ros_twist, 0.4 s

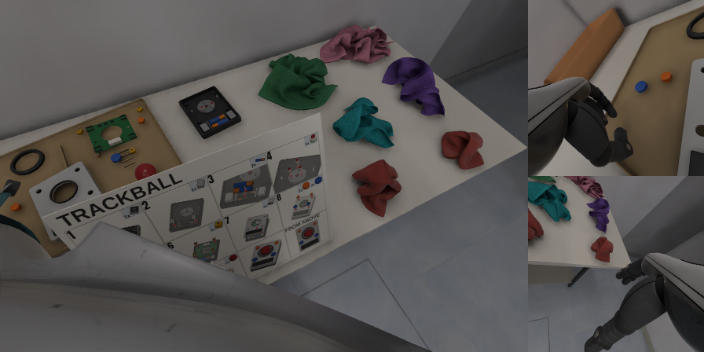R 391 -410 188, 0 0 -100, 100 0 0, 96, tips 15 -12 123, 21 106 124, 4 106 125. L 53 580 51, -2 6 -100, 35 -93 -7, 10, tips 18 -29 106, 18 -65 108, 6 -43 74. Base. Head 20 60. Camera 123 23 568, 47 17 -87, 34 -94 0

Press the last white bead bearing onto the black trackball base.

right_twist: {linear: {x: 0.000, y: 0.000, z: 0.000}, angular: {x: 0.00, y: 0.00, z: 0.00}}
right_gripper: {position: 0.096}
right_thumb: {thumb_x: 0.000, thumb_y: 0.000, thumb_z: 0.000}
right_index: {index_x: 0.000, index_y: 0.000, index_z: 0.000}
right_middle: {middle_x: 0.000, middle_y: 0.000, middle_z: 0.000}
left_twist: {linear: {x: -0.052, y: 0.018, z: -0.068}, angular: {x: 0.00, y: 0.00, z: 0.13}}
left_gripper: {position: 0.010}
left_thumb: {thumb_x: 0.000, thumb_y: 0.000, thumb_z: 0.000}
left_index: {index_x: 0.000, index_y: 0.000, index_z: 0.000}
left_middle: {middle_x: 0.000, middle_y: 0.000, middle_z: 0.000}
cmd_vel: {linear: {x: 0.000, y: 0.000}, angular: {z: 0.000}}
head: {pan: 0.00, tilt: 0.00}
